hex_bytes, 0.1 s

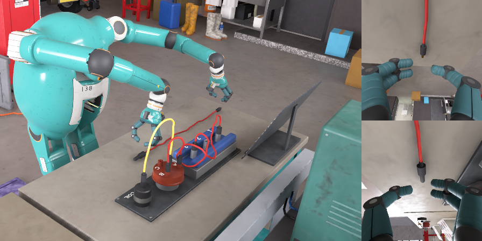R -69 859 1452, -24 91 -33, 82 0 -58, 33, tips 0 -26 130, 12 24 131, -12 24 131. L 277 845 1933, 22 93 30, -82 0 57, 33, tips 0 26 129, 12 -24 130, -12 -24 131. Base. Camera 922, 4 45 89, 100 -10 0

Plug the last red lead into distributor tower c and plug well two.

800800800800800800BE08008008008008008008008008007E580883E7F47F2816BD5800800800800800800800800800800800800
